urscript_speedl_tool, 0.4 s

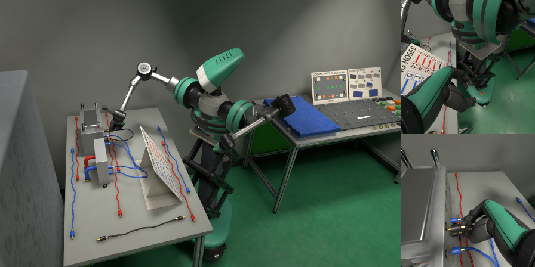R -502 1116 1624, -49 87 -4, 16 13 98, 5, tips 13 31 124, 24 50 125, 6 51 125, -10 40 63, -21 39 56. L 212 951 1207, 38 92 13, 50 -9 -86, 29, tips 15 -25 124, 24 -69 125, 7 -68 125, -10 -40 66, -21 -39 60. Base. Camera 2093, 4 56 83, 100 -8 0

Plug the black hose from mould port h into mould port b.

speedl(in_tool([0.007, -0.008, 0.005, 0.00, 0.00, 0.00]), a=5) # right
rq_move(255) # right
set_thumb([0.002, 0.004, -0.001]) # right
set_index([0.000, -0.003, 0.000]) # right
set_middle([0.001, -0.001, 0.002]) # right
set_ring([0.000, -0.001, -0.007]) # right
set_little([-0.001, 0.000, -0.004]) # right
speedl(in_tool([0.000, 0.000, 0.000, 0.00, 0.00, 0.00]), a=5) # left
rq_move(177) # left
set_thumb([0.000, 0.000, 0.000]) # left
set_index([0.000, 0.000, 0.000]) # left
set_middle([0.000, 0.000, 0.000]) # left
set_ring([0.000, 0.000, 0.000]) # left
set_little([0.000, 0.000, 0.000]) # left
set_base([0.000, 0.000, 0.000])
